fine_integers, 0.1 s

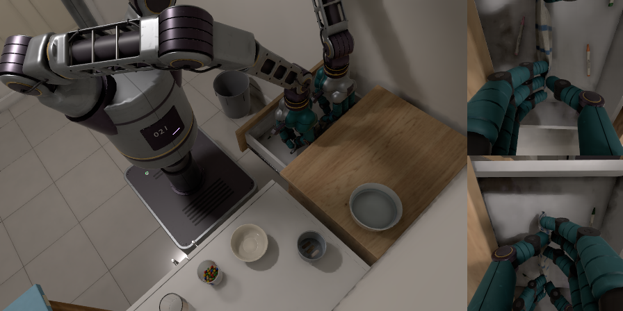R 452 393 84, 3 1 -100, -100 0 -3, 0, tips 0 -6 231, 37 2 232, 0 21 239, -37 2 233. L 455 582 83, 3 0 -100, -100 0 -3, 0, tips 0 16 231, 37 -6 233, 0 -12 236, -37 -7 232. Camera 924 -135 1220, -46 22 -86, 65 74 -15
45193,39259,8357,-22007,21952,-187,0,0,-640,23080,3685,242,23210,0,2084,23888,-3685,176,23271,45492,58150,8316,-22092,22010,-308,0,0,1601,23116,3685,-597,23264,0,-1177,23586,-3685,-676,23236

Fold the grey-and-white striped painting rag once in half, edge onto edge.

44347,39197,8329,-22185,22184,233,0,0,11,22658,3685,194,23185,0,28,23183,-3685,111,23242,44680,58147,8367,-22194,22186,43,0,0,662,22747,3685,-578,23260,0,-581,23235,-3685,-737,23261
